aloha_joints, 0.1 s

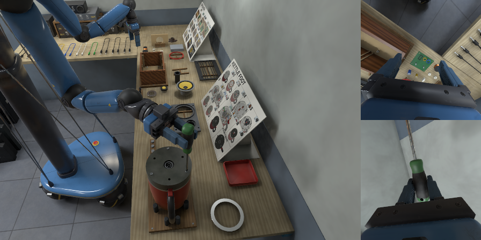R joints 53 13 103 -15 -31 12, 443 -744 380, 49 -87 -7, 87 49 -1, 33. L joints 12 18 97 0 -114 -3, 520 310 170, 0 0 -100, -16 99 0, 94. Torso joints 727. Base. Camera 280 -1103 841, 26 66 -70, 93 -37 0
[0.210, 0.309, 1.687, 0.000, -1.996, -0.050, 1.00, 0.923, 0.234, 1.797, -0.254, -0.544, 0.213, 0.36, 0.727, 0.000, 0.000, 0.000]

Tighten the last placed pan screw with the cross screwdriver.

[0.208, 0.309, 1.688, 0.000, -1.998, -0.048, 1.00, 0.903, 0.240, 1.788, -0.367, -0.567, 0.325, 0.28, 0.726, 0.000, 0.000, 0.000]
